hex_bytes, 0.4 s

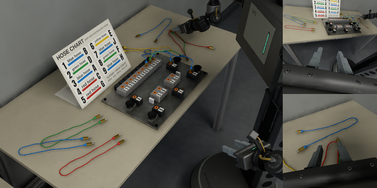R 235 1165 1919, -63 50 59, 68 0 73, 40. L 310 903 751, -44 50 75, 86 0 50, 40. Base. Camera 1232, 1 67 74, 100 -1 0

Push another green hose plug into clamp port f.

7C58DA84A785804851A3C800800800800800800A1C800800800
